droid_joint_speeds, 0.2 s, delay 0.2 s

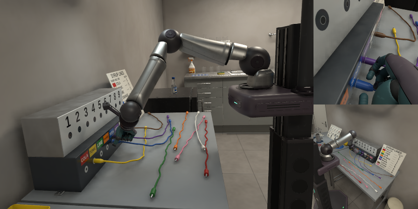R joints 8 73 38 82 82 -74 3, 651 20 46, 50 -7 -86, -15 -99 0, 16, tips 16 25 107, 17 68 108, 6 43 68, -10 41 60, -22 41 54. Torso joints 805. Base. Camera 397 965 416, 7 -97 -21, -100 -5 -7

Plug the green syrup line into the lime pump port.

[0.09, -0.30, 0.17, 0.40, 0.03, -0.08, -0.10, 0.85, 0.000, 0.000, 0.000, 0.000, 0.000, 0.000, 0.000, -0.002, 0.005, 0.000, 0.000, 0.007, -0.001, 0.001, 0.006, 0.000, 0.000, 0.000, 0.00]
